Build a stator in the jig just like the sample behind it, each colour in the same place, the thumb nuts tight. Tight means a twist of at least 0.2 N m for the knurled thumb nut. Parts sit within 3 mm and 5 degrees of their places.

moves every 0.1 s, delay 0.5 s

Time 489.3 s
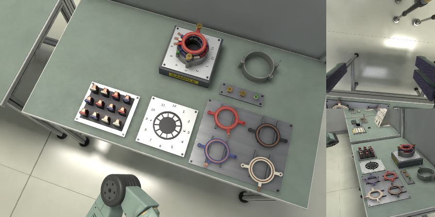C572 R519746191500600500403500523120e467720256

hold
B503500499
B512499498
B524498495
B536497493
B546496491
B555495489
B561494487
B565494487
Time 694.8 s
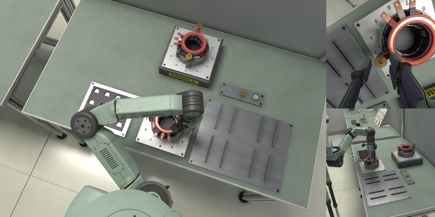C572 R523765320500600500432500573036e436729312

R525502516501448499500e524503516
R525502516500447499500e524504515
R525502516500447499500e525503514
R525502516501446500500e526505514
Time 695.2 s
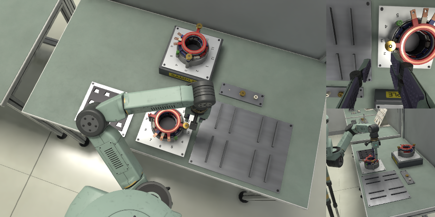C572 R532759325500600499402500521039e444718312

R525502516501447500500e526504512
R526503517501447500500e525502510
R526502516501447499500e525499508
R526502516501447499500e525500507
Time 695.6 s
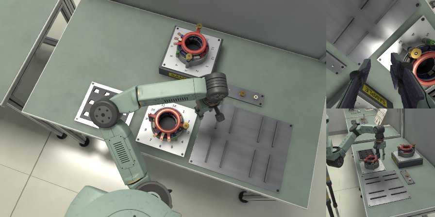C572 R542759332500600499414499449039e454719318

R525502516500446500500e525497504
R525502516500447500500e526502506
R526502516501447500500e526501505
R525502516501448500500e525504505
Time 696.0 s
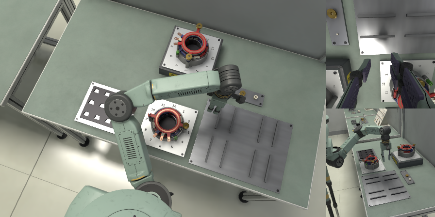C572 R553760339499600500473499404039e465720323

R525502516501447500500e527503504
R525502516501448499500e526499501
R525503516501447499500
R526502516501446500500e529502500
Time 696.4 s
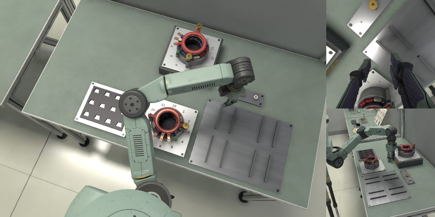C572 R563761345499600499547499412039e476720326

R526502516501446500500e531506501
R526502516501447500500e531504499
R524507516501450500500e528503497
R523515515501452499500e526504498
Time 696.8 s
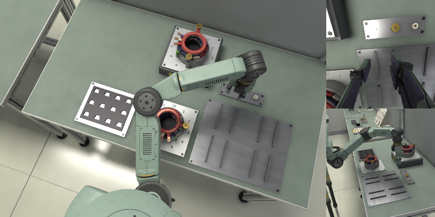C572 R574762352500600499595500468039e488720328

R518528512500462499500
R510538507500478500500
R503538502501492500500
R500530500
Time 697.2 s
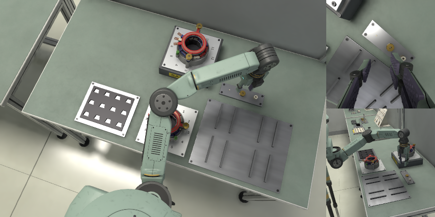C572 R584763359499600500591501542039e501721327

R500517500
R500507500
hold
hold
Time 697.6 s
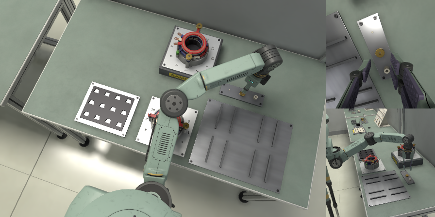C572 R591775363499600499563501578039e509725328

hold
R499506500
R498512499
R498516499
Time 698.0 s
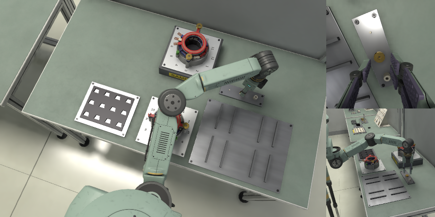C572 R591782363500600500563500578039e507728329

R499516500
R499514500
R500511500
R500506500
hold
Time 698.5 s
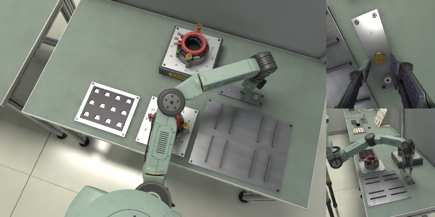C572 R590784362500600500563500578039e506729330

R500500500
R500500500500500500480
hold
hold
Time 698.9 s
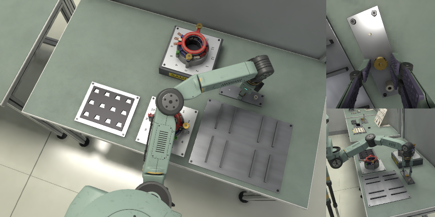C572 R590790362500600500563500578039e505731331

hold
hold
hold
hold
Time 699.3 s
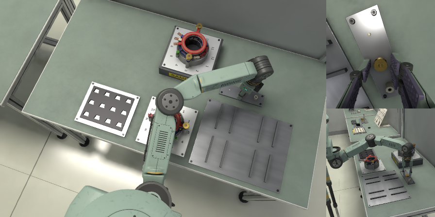C572 R590790362500600500563500578038e505732331

R500500500500500500493
R500500500500500500504
hold
hold
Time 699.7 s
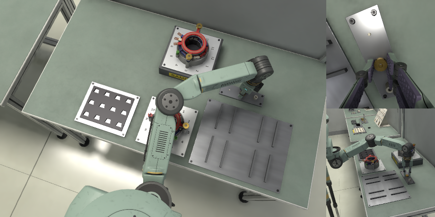C572 R590791362500600500563500578024e505732331

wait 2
R500494500
R500487500
R500477500
R500469499
R499455499
R495443499500499500500
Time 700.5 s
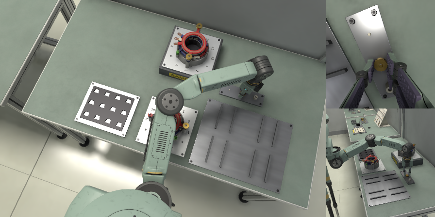C572 R590791362500600500563500578023e505732331

R479446494500495500500
R460458488500492500500e463484498
R445477485499489500500e443492501
R436492483499487501500e432501501
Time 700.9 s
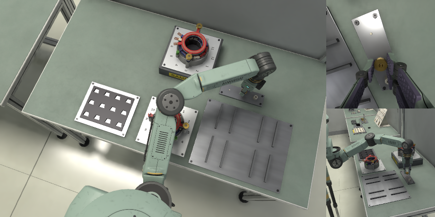C572 R590782362500600500563500578023e506728329

R434500481499487501500e434506499
R433502481499487501500
R432502481498486501500
R434502481498486500500
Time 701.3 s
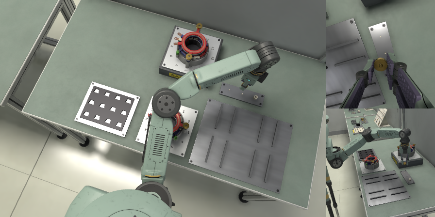C572 R582761360500600501558499581023e500719326

R433502480499486500500
R434502480499487501500e441504469
R434502480499487501500e444507465
R433502481498486501500e445506458
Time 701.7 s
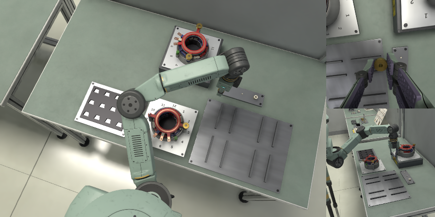C572 R555759352500600502542498591023e471719325

R433502481498486501500e450502451
R435502481499487501500
R442504483499489500500
R453506486499490500500
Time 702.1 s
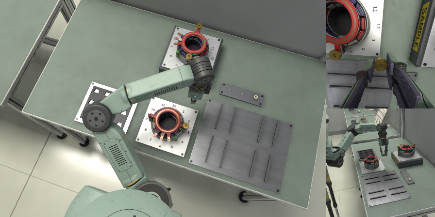C572 R528759344501600501524499597023e445719313

R469510491499493501500
R484512495
R494509499
R498504500500500500500
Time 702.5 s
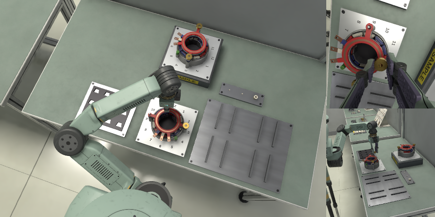C572 R500760337500600501505499600023e424721294

R500501500
hold
R500501500500498500500
R499503500500491500500
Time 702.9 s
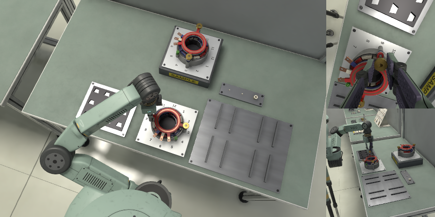C572 R487763332500600500495500600023e415725283

R499505500500484500500
R500506500500483500500
R500506500500486500500
R500507499500491499500
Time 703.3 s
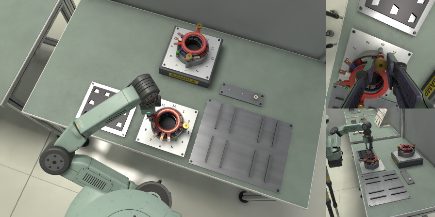C572 R486764332500600500495500600023e414725282

R500506499
R500504500e498505502
hold
hold
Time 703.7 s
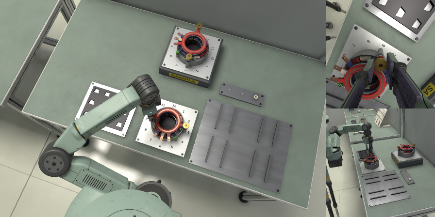C572 R486766332500600500477500597023e415723281

hold
R500501500500513500500
R501501500500527500500
R501501500500543500500
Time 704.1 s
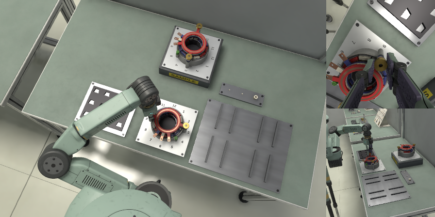C572 R486768332500600500470500595023e414723280

R501501500500554500500e498515509
R500501500500561500500e499509505
R500501500500563500500e500506504
R500501500500562500500e500503502
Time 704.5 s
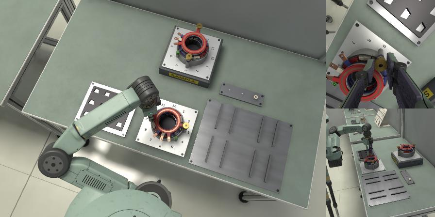C572 R486768332500600500475500597023e414724280

R500501500500563500500e500497498
R500501500500563500500e500496497
R500501500500563500500e499502500
R500501500500562500500e499502500
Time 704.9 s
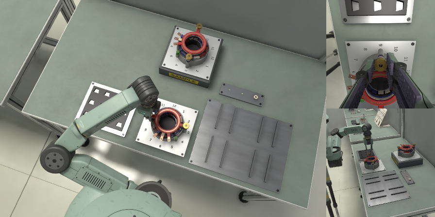C572 R486768332500600500545500589023e413730284

R500501500500562500500e499500499
R500501500500561500500e499503501
R500501500500562500500e499503501
R500501500500562500500e499500499
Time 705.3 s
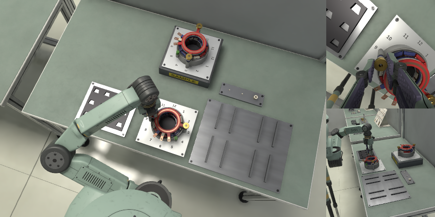C572 R486768333500600500597500523023e413730284

R499501500500561500500e500501500
R499501500500561500500e499504501
R499501500500562500500e500501500
R499501500500561500500e501495497
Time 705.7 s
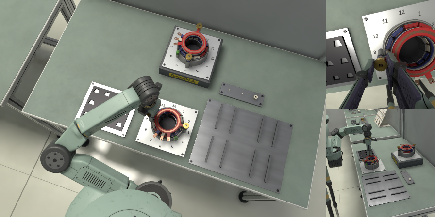C572 R486768333500600500580500440023e413730285

R499501501500561500500e500498498
R499501501500561500500e500502501
R500501501500561500500e500500500
R500501500500561500500e500500500
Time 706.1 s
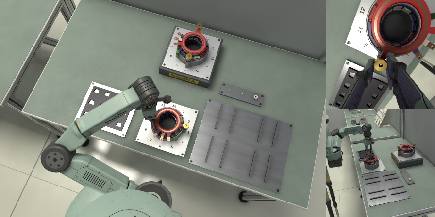C572 R486768332500600500503500400023e413731285

R500501501500561500500e500503502
R500501501500562500500e500501501
R500501501500559500500e500507505
R500501501500549500500
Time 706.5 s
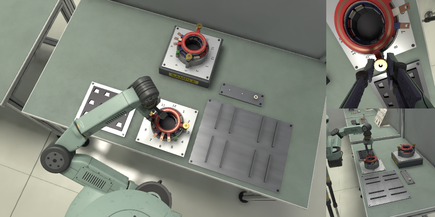C572 R486768332500600500425500434023e413731284

R500501500500536500500e499512507
R501501500501520500500
Re500499499
R501501501500501500500
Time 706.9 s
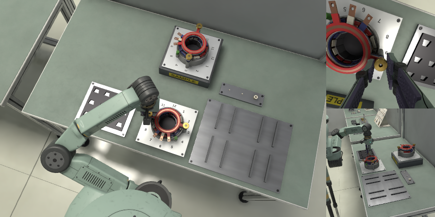C572 R486768332500600500401500515023e413731284

hold
hold
R500500500500500500500
hold
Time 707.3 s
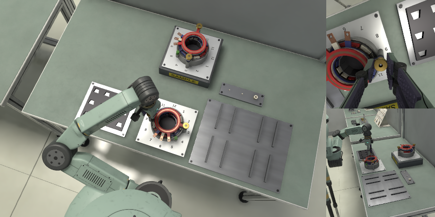C572 R486769332500600500423500564023e413735287

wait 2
R501501500500487500510
R501501501500473500509
R501501501500458500500e502477487
R500500500500447500500
R500500499500441500500e503479486
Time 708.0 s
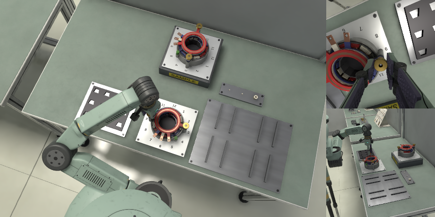C572 R486769332500600500424500565023e413734287

R500500500500439500500e501494495
R500500501500439500500e500499499
R500500501500440500500e499500500
R500500500501440500500e499501500
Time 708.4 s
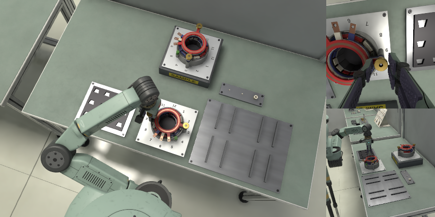C572 R486769333500600500407500536033e413729284

R500500500501440500500e499500499
R500500500500440500500e500497497
R500500500500440500500e500500500
R500500500500440500500e499504502
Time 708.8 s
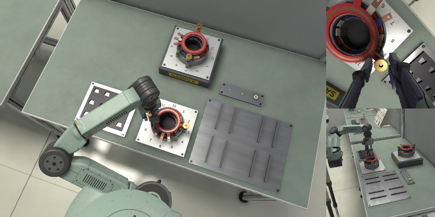C572 R486769333500600500412500453033e414724281

R500500500500439500500e499501500
R500500500500439500500e499499498
R500500500500441500500e499501500
R499500500500440500500e499501499
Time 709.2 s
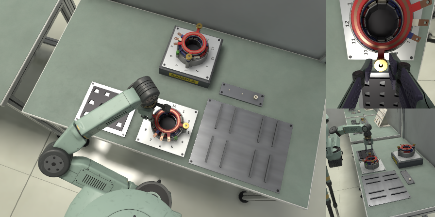C572 R486769333500600500479500402033e414723280

R500500500500440500500e499501500
R500500500500439500500e500499499
R500500500500440500500e499502501
R500500500500439500500e500501500
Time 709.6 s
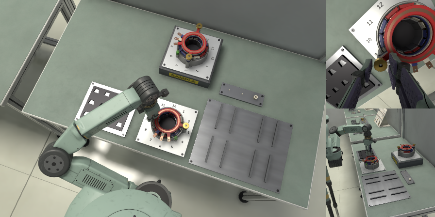C572 R486769333500600500560500420033e414724280

R500500500500440500500e500498498
R500500499500440500500e500499499
R500500499500439500500e499505503
R500500500500440500500e500503502
